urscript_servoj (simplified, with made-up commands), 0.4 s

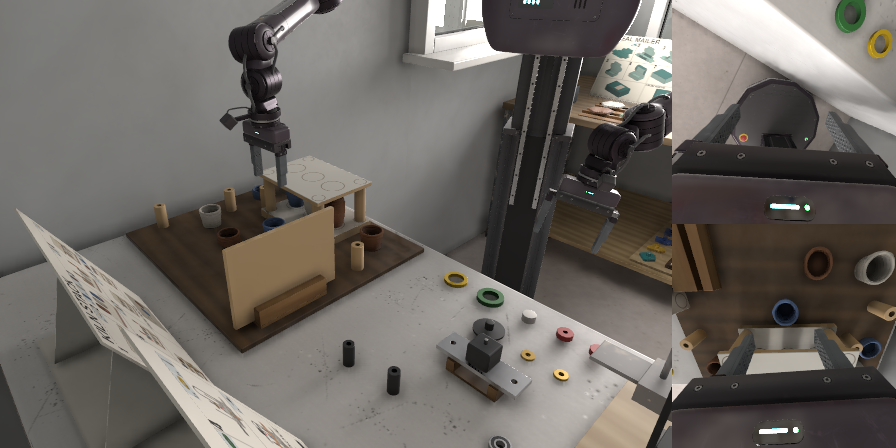R joints 22 77 -37 84 -74 -10 107, 389 -512 883, 0 0 -100, -32 -95 0, 76. L joints -42 32 -27 124 -4 -56 49, 214 115 788, 22 -19 -96, 5 -98 20, 110. Torso joints 816. Base. Camera 1225 82 1322, -78 -40 -49, -45 89 -1
right: servoj([0.3790, 1.3445, -0.6514, 1.4681, -1.2890, -0.1822, 1.8762])
right: rq_move(80)
left: servoj([-0.7342, 0.5541, -0.4693, 2.1656, -0.0757, -0.9847, 0.8554])
left: rq_move(0)
set_torso([0.816])
set_base([0.000, 0.000, 0.0000])

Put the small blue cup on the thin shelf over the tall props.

right: servoj([0.3619, 1.2909, -0.6758, 1.3986, -1.2333, -0.2070, 1.8258])
right: rq_move(81)
left: servoj([-0.7331, 0.5538, -0.4704, 2.1655, -0.0751, -0.9857, 0.8548])
